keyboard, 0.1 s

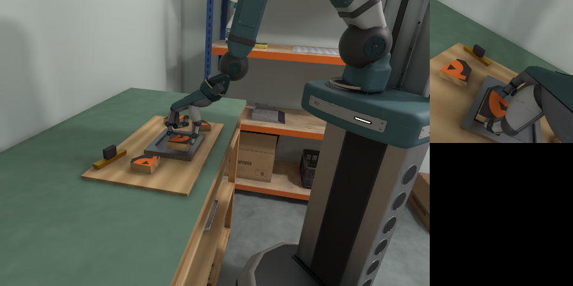R -75 324 712, -9 97 -23, -94 0 34, 28, tips 16 17 124, 16 75 125, 6 45 63. Base. Camera 378, 2 42 90, 100 -5 0

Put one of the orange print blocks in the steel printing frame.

> d1 f4 x15 thumb 0 -3 0 index -1 2 0
